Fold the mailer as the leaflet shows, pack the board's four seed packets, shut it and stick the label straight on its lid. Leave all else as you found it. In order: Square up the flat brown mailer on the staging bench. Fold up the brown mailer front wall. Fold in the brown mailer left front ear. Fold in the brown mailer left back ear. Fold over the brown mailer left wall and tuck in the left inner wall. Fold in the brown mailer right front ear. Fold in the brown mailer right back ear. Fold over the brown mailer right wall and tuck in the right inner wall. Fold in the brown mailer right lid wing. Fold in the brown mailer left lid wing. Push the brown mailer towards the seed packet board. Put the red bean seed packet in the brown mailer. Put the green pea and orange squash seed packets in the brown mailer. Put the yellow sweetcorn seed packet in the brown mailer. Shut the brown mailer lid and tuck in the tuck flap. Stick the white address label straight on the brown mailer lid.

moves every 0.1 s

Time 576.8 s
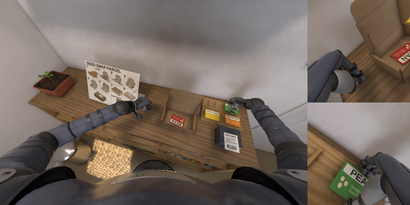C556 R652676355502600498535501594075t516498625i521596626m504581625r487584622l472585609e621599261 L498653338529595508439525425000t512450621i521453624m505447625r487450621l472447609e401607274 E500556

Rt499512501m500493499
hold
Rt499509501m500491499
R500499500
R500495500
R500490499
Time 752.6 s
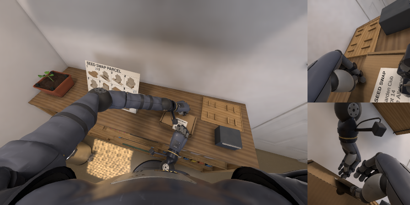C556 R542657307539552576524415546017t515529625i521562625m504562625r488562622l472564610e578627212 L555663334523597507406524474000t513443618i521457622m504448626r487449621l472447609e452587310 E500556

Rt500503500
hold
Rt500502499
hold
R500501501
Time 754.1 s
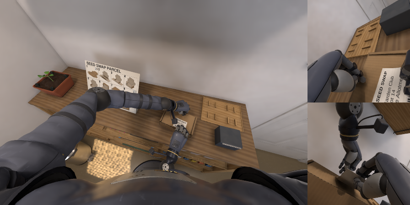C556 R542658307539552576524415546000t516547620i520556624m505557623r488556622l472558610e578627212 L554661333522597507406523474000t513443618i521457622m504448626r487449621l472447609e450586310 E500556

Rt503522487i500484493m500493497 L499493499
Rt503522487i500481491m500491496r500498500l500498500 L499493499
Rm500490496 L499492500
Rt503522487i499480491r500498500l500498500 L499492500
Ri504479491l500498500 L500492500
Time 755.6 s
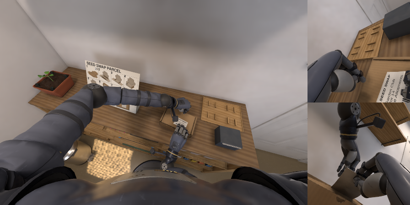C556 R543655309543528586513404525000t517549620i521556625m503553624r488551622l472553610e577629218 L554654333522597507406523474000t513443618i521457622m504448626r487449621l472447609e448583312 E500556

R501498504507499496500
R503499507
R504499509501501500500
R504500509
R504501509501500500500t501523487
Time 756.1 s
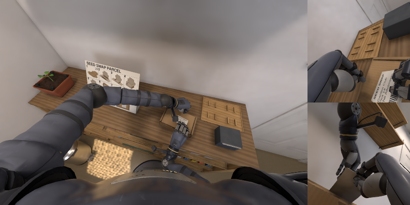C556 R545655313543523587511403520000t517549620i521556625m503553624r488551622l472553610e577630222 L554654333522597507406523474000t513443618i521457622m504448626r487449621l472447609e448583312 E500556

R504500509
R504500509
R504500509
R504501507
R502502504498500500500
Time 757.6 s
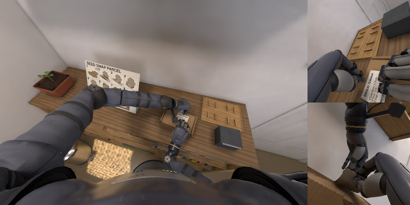C556 R547658317540540582518408536000t517549620i522556625m505554624r488551622l472553610e579629221 L554656333522597507406523474000t513443618i521457622m504448626r487449621l472447609e447584311 E500556

R500502499495500502500 L499503498
R500501499495500502500 L499503499
R500502499495500502500 L499502499
R500502499496500502500 L499503499
R499501500497500502500 L499502499
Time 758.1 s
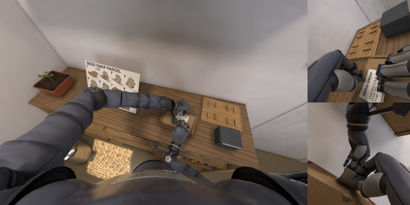C556 R547659317539548579521412543000t517549620i522556625m505554624r488551622l472553610e579629219 L553657332522597507406523474000t513443618i521457622m504448626r487449621l472447609e447586311 E500556

R499500500498500501500
hold
Rt499522488
hold
hold
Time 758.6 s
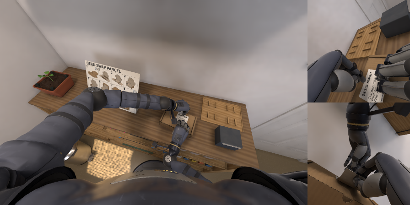C556 R546659317539549578522413544000t517548620i522556625m505554624r488551622l472553610e579629218 L553657332522597507406523474000t513443618i521457622m504448626r487449621l472447609e447586310 E500556

L500503499
L500505499
L500506498
L500506498
L500505498
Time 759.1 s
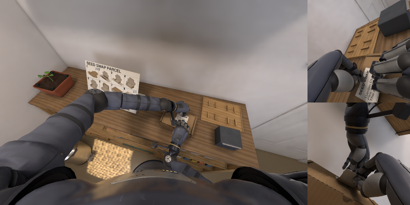C556 R546659316539549578522413544000t517548620i522556625m505554624r488551622l472553610e579629218 L553660331522597507406523474000t513443618i521457622m504448626r487449621l472447609e447588310 E500556

L500505499
hold
hold
hold
L500501499
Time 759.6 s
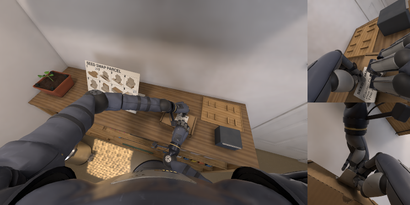C556 R546659316539549578522413544000t517548620i522556625m505554624r488551622l472553610e579629218 L553661331522597507406523474000t513443618i521457622m504448626r487449621l472447609e447588309 E500556

Rt500521488i497474486 L500503499
L500504500
L500505500
L500505500
L499506500
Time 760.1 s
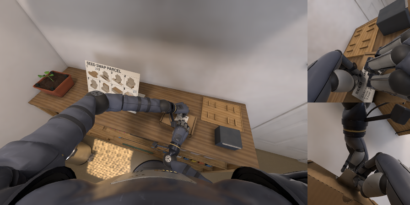C556 R546659317539549578522413544000t517548620i522556625m505554624r488551622l472553610e580629218 L554663331523597507406524474000t513443618i521457622m504448625r487449621l472447609e448589309 E500556

hold
hold
hold
hold
hold
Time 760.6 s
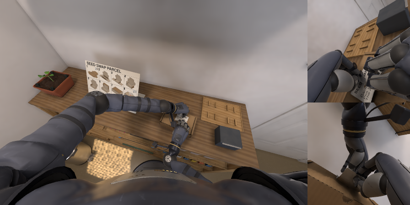C556 R546659317539549578522413544000t517548620i522556625m505553624r488551622l472553610e579629219 L554663331523597507406524474000t513443618i521457622m504448625r487449621l472447609e448590309 E500556

hold
Rt500511495i498486494m500496498
Rt499500500i500499500m500499500
Rt500498500i501501500m500501500r500502500l500502500
Ri501501500m500502500
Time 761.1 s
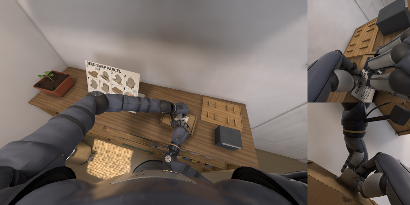C556 R546659317539549578522413544000t517546621i522558625m505554625r488552622l472554610e580629219 L554663331523597507406524474000t513443618i521457622m504448625r487449621l472447609e448590309 E500556

L499506500
hold
Rt499492502i500505500m500505500r500508500l499508500
Rt499487503i499506500l500509500
Rt498484504i499504500m499505501r500508500l501506499
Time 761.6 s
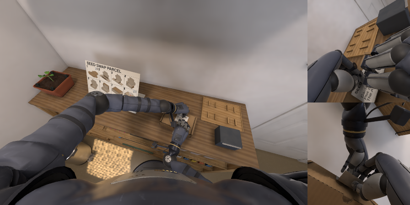C556 R546659317539549578522413544009t517537623i521563625m505560625r488560622l472562610e580629219 L554663331523597507407524474000t513443618i521457622m504448625r487449621l472447609e448590309 E500556

Rt498486503i499500500l501504500
Rt497489502i500499500
R501500500m499501500
R501499500499500500500
R501499500t497497500
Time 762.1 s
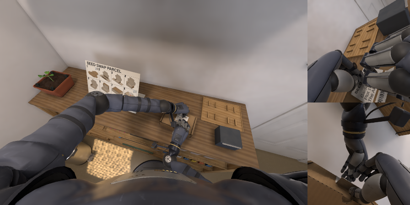C556 R546659316538550578522413545022t516525625i521562625m504562625r488563622l473565610e580629218 L554663331523597507407524474000t513443618i521457622m504448625r487449621l472447609e448590309 E500556

R501499500499500501500t497500500
R501498499t497502499
R500498498t497504499
R498499496t497505499
R497499494t497506499
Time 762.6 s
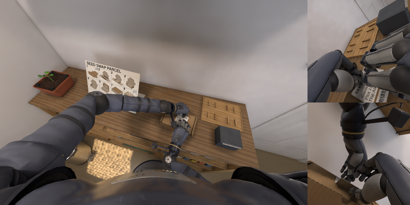C556 R546658315538551577523414545022t514525625i521562625m504562625r488563622l473565610e580628217 L554663331523597507406524474000t513443618i521457622m504449625r487449621l472447609e448590309 E500556

R497499493t498507499
R496499494t499508498
R500499502t499508498
R501499504t500508498 L498506501500500501500
Rt501506499
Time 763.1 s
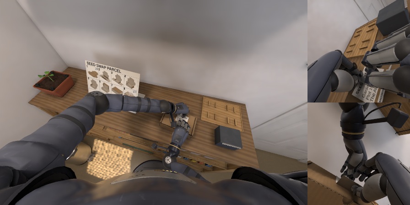C556 R546658315538551577523414545015t513532624i521562625m504562625r488563622l473565610e580628217 L554663331523597507406524474000t513443618i521457622m504448625r487449621l472447609e448590309 E500556

hold
Rt501504499
Rt502503499
R500499501499500500500
Rt502502499
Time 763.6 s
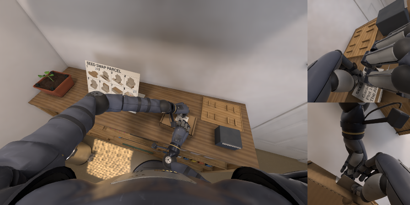C556 R546658315538551577523414546014t514533624i521562625m504562625r488563622l473565610e580628217 L554663331523597508406524474000t513443618i521457622m504449625r487449621l472447609e448590309 E500556

R499500500t502502500
Rt503502500
Rt503501500
R500500501
hold
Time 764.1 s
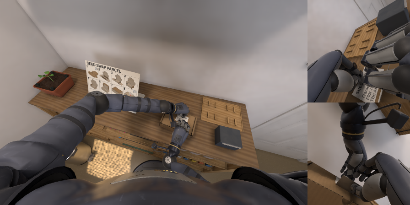C556 R546658315538551577523414546013t516534624i521562625m504562625r488563622l473565610e580628217 L554663331523597508406524474000t513443618i521457622m504448625r487449621l472447609e448590309 E500556

Rt500499500
Rt499498501
hold
R500501500t499499500
R499500499
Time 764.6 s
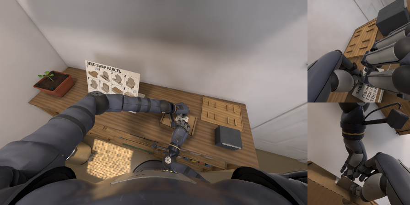C556 R546658315538551577523414546015t515532624i521562625m504562625r488563622l473565610e580628217 L554663331523597508406524475000t513443618i521457622m504448625r487449621l472447609e448590309 E500556

R499500498
R499500498
R499501497501500500500
R499500497
R498500497
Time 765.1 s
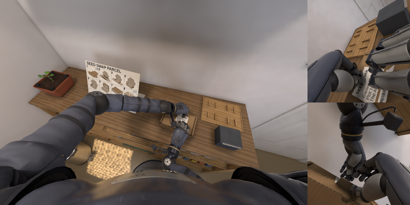C556 R545658313538550577523414545015t515532624i521562625m504562625r488563622l473565610e580628216 L554663331523597508406524475000t513443618i521457622m504448625r487449621l472447609e448590309 E500556

R498500497
R498501496499500500500
R498500496
R498500496
R498500496
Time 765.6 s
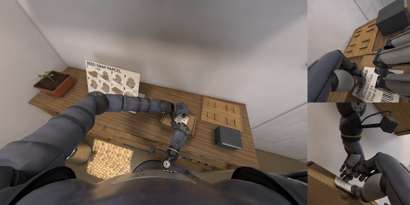C556 R543658310538551577523414546015t515532624i521562625m504562625r488563622l473565610e579628214 L554663331523597508406524475000t513443618i521457622m504448625r487449621l472447609e448590309 E500556

R498500496
R498500496
R498501496
R498501496499500501500
R498500496
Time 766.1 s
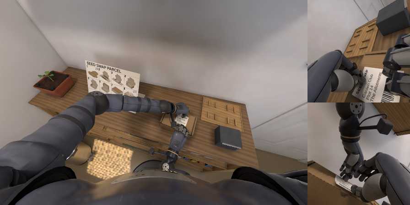C556 R542658308538552577523415546015t515532624i521562625m504562625r488563622l473565610e579628213 L554663331523597508406524475000t513443618i521457622m504448625r487449621l472447609e448590309 E500556

R497500496
R498500496
R498500496
R499500497
hold
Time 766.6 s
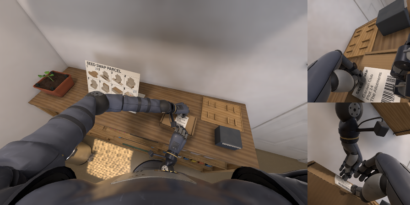C556 R541658305538552577523415546015t515532624i521562625m504562625r488563622l473565610e578627211 L554663331523597508406524475000t513443618i521457622m504448625r487449621l472447609e448590309 E500556

R500501501
R500501501
Rt500501500i500498500m500498500r500498500l500497500
R501500501499499500500t500505499i500497499m500498499r500497500 L497502501499499501500
R501498501498498501500t500500501i500499500m500499500 L496498501
R501497501498497501500t500503500i500496500m500496500r500496500l500497500 L495494501498499501500
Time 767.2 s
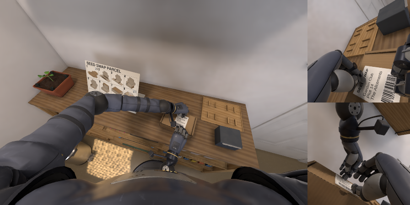C556 R541657305536554576523416549012t515534624i521560625m504560625r488560622l473562610e579627210 L552662330522597507406523473000t513443618i521457622m504448626r487449621l472447609e447590308 E500556

R501497500498497501500t501507498i500496499m500498500r500495500l500495500 L495490500498498501500
R502498501496496501500t500501500i500499500m500499500r500497500l500496500 L490492502498497501500
R503498503495496502500t500503500i500496500m500495500r500494500l500494500 L483496503497497501500
R504497505494496502500i500498501r500495500l500495500 L479499505496497501500
R504497505494495502500t500503500i500496500m500495500 L478500505496496501500
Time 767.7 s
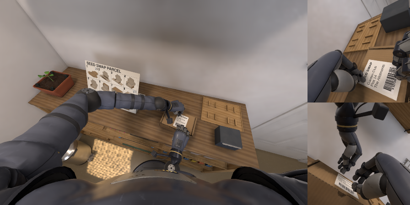C556 R542656307528561574522421557001t515538624i521555625m504554625r488552622l472554610e584625210 L544659332520598503408520467000t513443618i521456622m504448626r487449621l472447609e441587310 E500556

R504497504494495502500t500503500i500495500m500496500 L478499506496496501500
R504498504493496502500t500503500 L479498506497496502500
R504498505493496502500t500503501 L480498506497496502500
R504497505494495502500t500508497i499494498m500497499 L480500505496497501500
R504499508493495502500t503524489i499486494m501493496 L484501504497498501500
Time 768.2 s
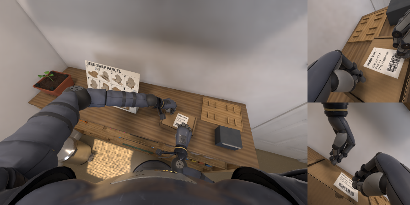C556 R544655309519571568519430569000t515542624i521552626m504550625r488551622l473553610e591622209 L533659335518598498410515460000t513443618i521456622m504448626r487449621l472447609e432584310 E500556

R505502512491495502500t505536479i498479489m501490494 L491502503
R506502515490495502500t506537477i497477488m501490494 L495503501
R506502515489495502500t506534479m501491495 L497503501
R505502515489495502500t507531481 L497502500
R505503515490495502500t507530481 L496502500
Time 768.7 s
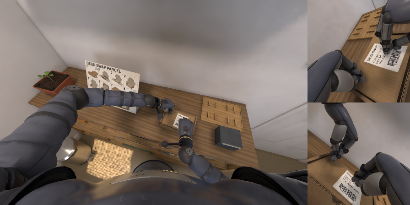C556 R547657317511584554514445583000t514549621i522551626m504548624r488551622l473553610e597622215 L530660336517598497410514459000t513443618i521456622m504448626r487449621l472447609e430583310 E500556

R505503515490495501500t506527484i497479490m501492496 L496502501
R505503515489496501500 L497502501
R506503515489496502500t505525486i497480491m501493497 L497502501e499498501
R506503515489495502500t504519491i498483493m502495498 L497503501
R505503515489495502500t504516492i498485493m502496498 L497502501
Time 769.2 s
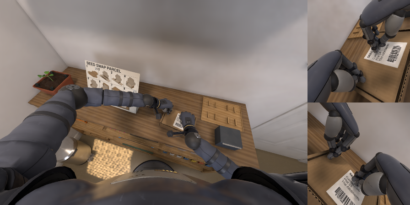C556 R549659324504593536508464593000t514549622i522552626m504548624r488551622l473553610e603620226 L529661336517598497410514459000t513443618i521456622m504448626r487449621l472447609e429582310 E500556

R505503515490495502500t503513494i498487494m501497498 L496502501
R504502510493496501500t503516492i498485493m500496497
Rt505527485i500478490m501493496
R500500500499500500500t506530481i498476488m501492495
Rt506530481m501491495
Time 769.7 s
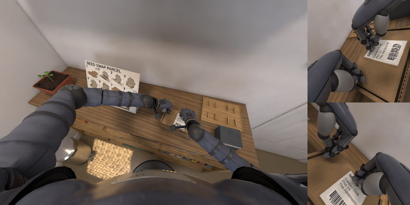C556 R551660328501596528504472596000t514550621i522552626m504549624r488551622l473553610e607618233 L528662336517598497410514459000t513443618i521456622m504448626r487449621l472447609e429582310 E500556

Rt506529482
Rt506526484i497479490m502492496
Rt505520489i497483492m503494497
Rm502494497
Rt505524486i497479490m500492496
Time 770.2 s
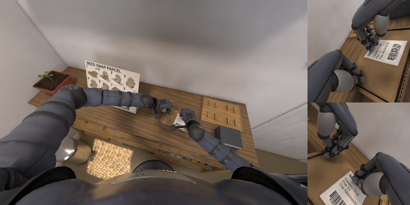C556 R551660328501596528504472596000t514551621i522552626m504549624r488551622l473553610e607619233 L528662336517598497410514459000t513443618i521456622m504448626r487449621l472447609e429582310 E500556

hold
Rt505522487i497481491m501493496
Rt504516491i497485493m502495497
hold
Rt505520488i496484492m502494496
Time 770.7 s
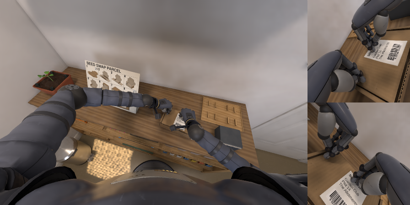C556 R551660328501596528504472596000t515553620i525547624m504549624r488551622l473553610e607619233 L528662336517598497410514459000t513443618i521456622m504448626r487449621l472447609e429582310 E500556

Rt505525485i494484492m501492496
Rt505527482i494483491m501490495
Rt505526483 L500502500
Rt505521487i496484492m501491496 L500504500
Ri497483491m501491495 L500505500
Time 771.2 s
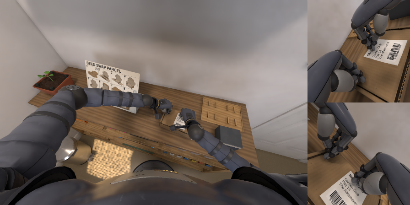C556 R551660328501596528504472596000t513555619i522548624m503549625r488551622l473553610e607619233 L528662336517598497410515459000t513443618i521456622m504448625r487449621l472447609e429582310 E500556

Rt505517490i497485493m501492496 L499506499
R500500500t505513493i498487494m502494497 L499507499
Rt505514492
Rt505513493i499487494
Rt506515492i500485493m502492496
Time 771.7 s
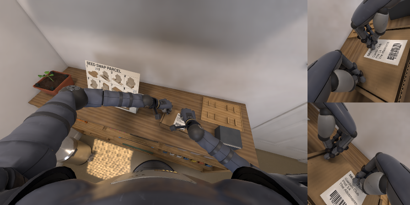C556 R551660328501596528504472596000t512555619i519549625m502550625r488551622l473553610e607619234 L528662337518598498410515459000t513443618i521457622m504449625r487449621l472447609e429583310 E500556

Rt507517490i500484492m502492495
Rt506516490 L499507499
Rt505516491i498486493
Rt506519488i497485492m502492495
Rt506520487i497484492m502491495 L498507499
hold
Rt506519488i498485492m503492496
Rt506516491i498486493m503493497
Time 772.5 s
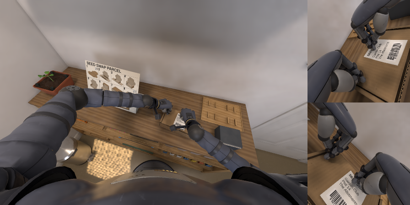C556 R551660328501596528504472596000t513556618i521547624m503549625r488551622l473553610e607619234 L528662337518598498410515459000t513443618i521457622m504449625r487449621l472447609e429583310 E500556

Rt506516490m503493496
Rt506520487i498483491m501491494
Rt506521486m501490494
Rt506522485i498482490
Rt506521486i498483491
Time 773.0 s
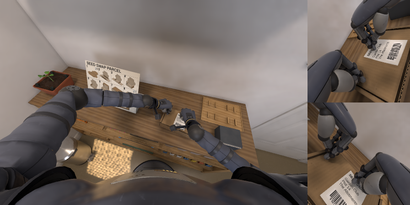C556 R551660328501596528504472596000t514557618i521546624m504549624r488551622l473553610e607619234 L528662337518598498410515459000t513443618i521457622m504449625r487449621l472447609e429583310 E500556

Rt506522485
R500501501
R500503501500500499500
R501504501500500498500
R501505501500500497500
hold
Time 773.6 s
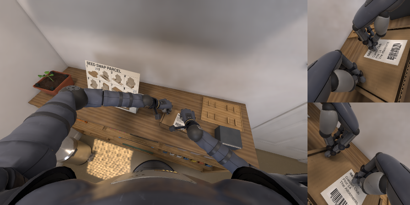C556 R551662328504596528503471596000t514557618i521546624m504549625r488551622l473553610e606619234 L528662337518598498410515459000t513443618i521457622m504449625r487449621l472447609e429583310 E500556

R500502501
hold
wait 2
R500501501
R500503501
R500504501
